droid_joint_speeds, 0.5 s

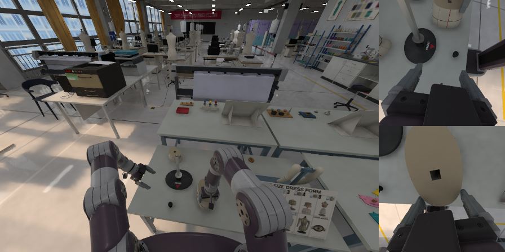R joints -15 36 52 83 0 8 7, 377 -106 111, 0 0 -100, 13 -99 0, 90. L joints 28 70 -3 87 -140 -57 26, 455 265 186, -4 -64 -77, -100 7 0, 94. Torso joints 777. Base. Camera 29 4 966, 79 2 -62, 3 -100 0

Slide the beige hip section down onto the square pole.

[0.08, 0.00, -0.01, 0.01, 0.01, 0.00, -0.58, 0.12, 0.00, 0.00, 0.00, 0.00, 0.00, 0.00, 0.00, 0.00, 0.000, 0.000, 0.000, 0.000]
